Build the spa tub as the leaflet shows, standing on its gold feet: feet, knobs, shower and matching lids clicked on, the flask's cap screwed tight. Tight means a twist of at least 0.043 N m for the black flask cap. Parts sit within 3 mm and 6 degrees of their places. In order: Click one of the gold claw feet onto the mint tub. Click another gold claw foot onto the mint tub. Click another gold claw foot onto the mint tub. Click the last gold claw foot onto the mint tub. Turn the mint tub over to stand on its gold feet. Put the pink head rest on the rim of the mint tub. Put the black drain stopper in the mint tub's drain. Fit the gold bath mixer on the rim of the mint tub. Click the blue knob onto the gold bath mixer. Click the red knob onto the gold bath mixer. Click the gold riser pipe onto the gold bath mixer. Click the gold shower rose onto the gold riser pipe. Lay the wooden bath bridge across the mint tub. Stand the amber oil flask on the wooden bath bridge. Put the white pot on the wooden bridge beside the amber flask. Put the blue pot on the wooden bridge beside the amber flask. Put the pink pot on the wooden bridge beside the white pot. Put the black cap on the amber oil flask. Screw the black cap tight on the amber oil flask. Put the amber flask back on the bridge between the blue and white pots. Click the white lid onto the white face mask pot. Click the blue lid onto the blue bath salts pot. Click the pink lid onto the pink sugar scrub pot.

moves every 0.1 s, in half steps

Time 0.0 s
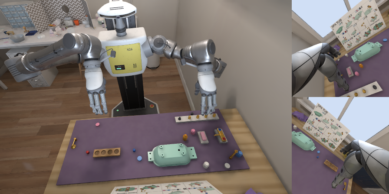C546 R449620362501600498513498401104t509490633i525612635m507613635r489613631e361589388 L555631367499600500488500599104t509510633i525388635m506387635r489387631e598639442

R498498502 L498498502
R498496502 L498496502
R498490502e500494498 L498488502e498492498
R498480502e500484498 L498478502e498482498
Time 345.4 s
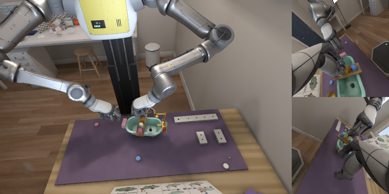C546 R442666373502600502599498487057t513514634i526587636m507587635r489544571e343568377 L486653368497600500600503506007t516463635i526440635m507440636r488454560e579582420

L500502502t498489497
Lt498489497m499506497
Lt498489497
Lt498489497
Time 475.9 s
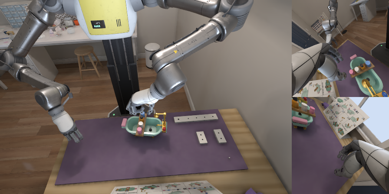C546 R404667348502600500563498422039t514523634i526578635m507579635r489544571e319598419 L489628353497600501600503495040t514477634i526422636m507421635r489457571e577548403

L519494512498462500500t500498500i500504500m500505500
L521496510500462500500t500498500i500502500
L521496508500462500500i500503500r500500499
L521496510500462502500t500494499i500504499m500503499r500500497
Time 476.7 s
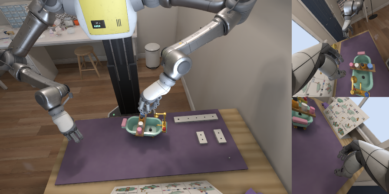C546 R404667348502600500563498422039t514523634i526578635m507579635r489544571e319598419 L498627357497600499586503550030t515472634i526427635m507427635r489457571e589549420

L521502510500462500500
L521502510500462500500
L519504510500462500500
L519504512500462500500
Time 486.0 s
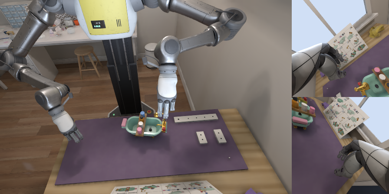C546 R404667348502600500563498422039t514523634i526578635m507579635r489544571e319598419 L511616346499600497505503600033t515474634i526425636m507425635r489457571e587567423

done
